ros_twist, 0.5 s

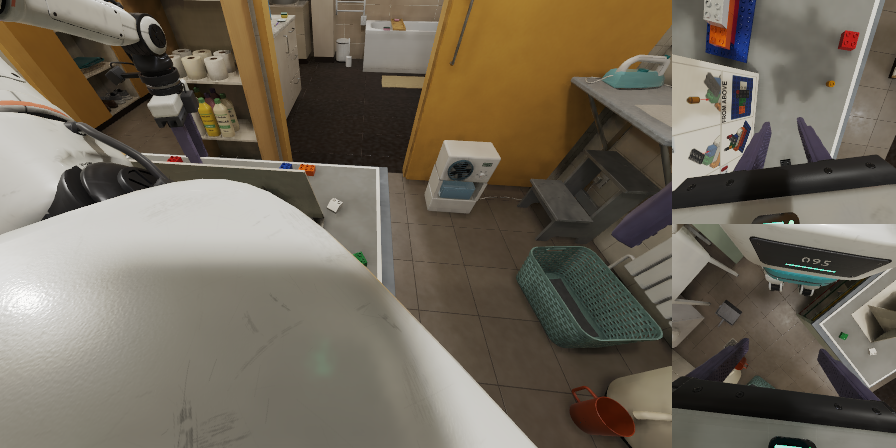R 303 -32 392, 0 0 -100, 1 100 0, 128. L 146 712 124, 0 1 -100, 41 91 0, 48. Base. Head 54 49. Camera 115 63 490, 38 54 -75, 81 -58 0

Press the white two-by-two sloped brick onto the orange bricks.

right_twist: {linear: {x: 0.000, y: 0.000, z: 0.000}, angular: {x: 0.00, y: 0.00, z: 0.00}}
right_gripper: {position: 0.128}
left_twist: {linear: {x: 0.151, y: -0.127, z: -0.004}, angular: {x: 0.00, y: 0.00, z: 0.44}}
left_gripper: {position: 0.048}
cmd_vel: {linear: {x: 0.000, y: 0.000}, angular: {z: 0.000}}
head: {pan: 0.00, tilt: 0.00}
